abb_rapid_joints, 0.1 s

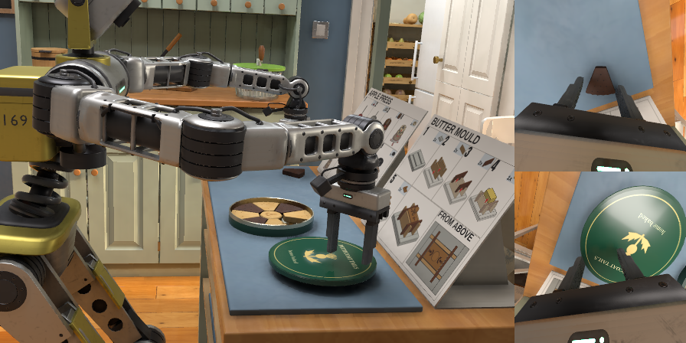R joints 85 40 -87 75 -93 89 -10, 537 -248 74, 0 0 -100, -71 70 0, 60. L joints 90 51 -100 51 -83 82 -36, 539 461 60, 0 0 -100, 58 82 0, 60. Torso joints 355. Base. Camera 274 -1185 471, 10 96 -26, 100 -9 5
T_ROB_R: MoveAbsJ [85.3,39.9,-87.4,75.1,-93.2,88.6,-10.5], vmax, fine, tool0;
T_ROB_R: g_MoveTo 59.9;
T_ROB_L: MoveAbsJ [90.0,50.7,-99.9,50.7,-83.5,82.3,-35.6], vmax, fine, tool0;
T_ROB_L: g_MoveTo 59.7;
Set_torso [354.7];
Set_base [0.0,0.0,0.0];

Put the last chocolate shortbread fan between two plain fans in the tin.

T_ROB_R: MoveAbsJ [84.7,40.7,-87.2,69.1,-93.6,87.9,-7.9], vmax, fine, tool0;
T_ROB_L: MoveAbsJ [90.0,50.8,-99.8,50.9,-83.5,82.3,-26.7], vmax, fine, tool0;
Set_base [-0.1,0.0,0.0];
